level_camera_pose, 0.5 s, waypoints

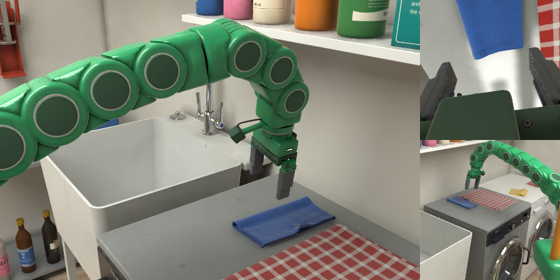R 124 447 883, -5 98 17, 49 18 -85, 89. Camera 889, 0 37 93, 100 1 0
R531612471495598517549518415089

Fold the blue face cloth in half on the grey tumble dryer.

R520606471499600500552500414094
